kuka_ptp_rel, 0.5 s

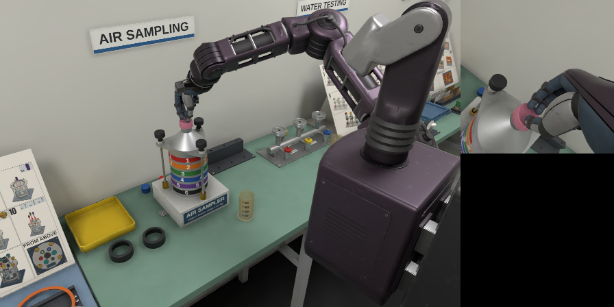R joints 124 19 -117 93 83 -66 83, 564 -21 1071, 2 1 -100, 99 -12 2, 8, tips 13 30 103, 20 51 105, 5 51 105, -9 34 56, -18 33 50. Torso joints 625. Base. Camera -105 468 1487, 60 -59 -54, -69 -72 1

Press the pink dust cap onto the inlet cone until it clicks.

PTP_REL {A1 1.51, A2 0.21, A3 1.62, A4 -1.08, A5 2.07, A6 -1.80, A7 -2.23}
GRIP(26.3)
SET_thumb({thumb_x 0.1, thumb_y -4.1, thumb_z -0.2})
SET_index({index_x -0.4, index_y 8.1, index_z -0.2})
SET_middle({middle_x 0.0, middle_y 9.8, middle_z 0.2})
SET_ring({ring_x 0.0, ring_y 0.0, ring_z -0.6})
SET_little({little_x 0.5, little_y 0.0, little_z -0.7})
SET_torso({t1 0.9})
